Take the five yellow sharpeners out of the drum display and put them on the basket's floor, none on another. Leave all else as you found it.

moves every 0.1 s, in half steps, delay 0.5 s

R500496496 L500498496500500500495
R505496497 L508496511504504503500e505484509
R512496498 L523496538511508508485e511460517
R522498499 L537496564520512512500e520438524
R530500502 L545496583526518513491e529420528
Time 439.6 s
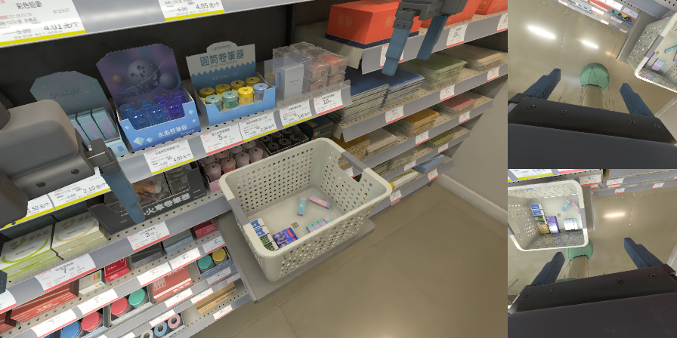C544 R570541367500600499580501560110e687490314 L453548278500600500581500558110e391549185

R539500504 L551494593529520516500e531432540
R541498505 L551494595531520515491e527466558
R540496503 L551496595531520515500e521494568
R538494502 L551496593532520512491e522502570
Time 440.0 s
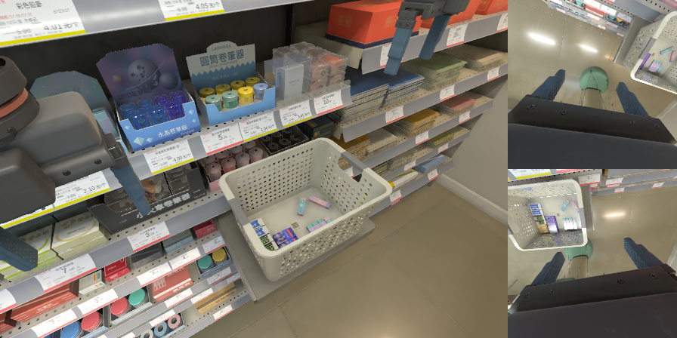C544 R572540367500600499580501560110e688491314 L456548284497600506583500555095e392544186

R537494501 L552498592533522511500e520508566
R538494498 L551498590533520510491e519514565
R538496498 L552498592534520509500e520520566
R537498501 L551500595534520509491e519526565
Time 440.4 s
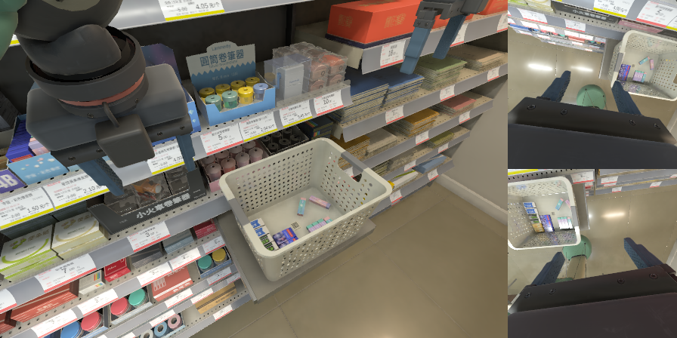C544 R581541369499600499580501560110e694495313 L466548305488596527591500542077e398530194

R530496502 L549498594533522507500e520526562
R524496503 L550496596534522504493e519532560
R518498499 L542492593533522502500e520536558
R512496498 L530494593530522502500e518540554
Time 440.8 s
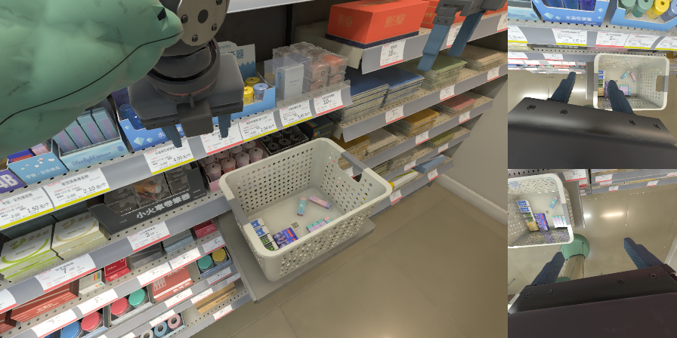C544 R589541370500600499580501560110e700500312 L477548326486586550596500528059e402530207

R507494496 L517492593528522501500
L504492596525522500500
L494494594521524500500
L485496590515524499503e517546543
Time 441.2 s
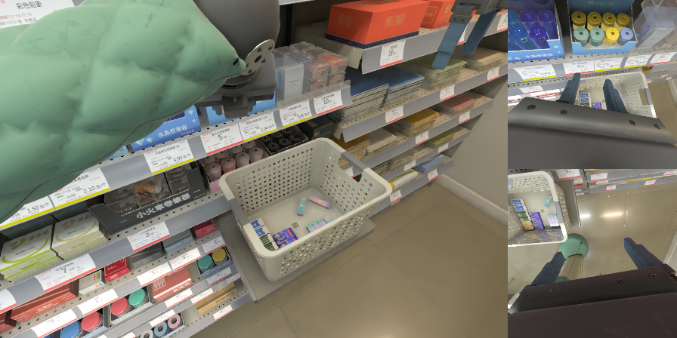C544 R595541371499600499580501560110e705505311 L488548348491571570599500513043e407534220

L488506566511522499500e510542531
L497518536504522500500e505540522
L502516512502518499495e504530516
hold
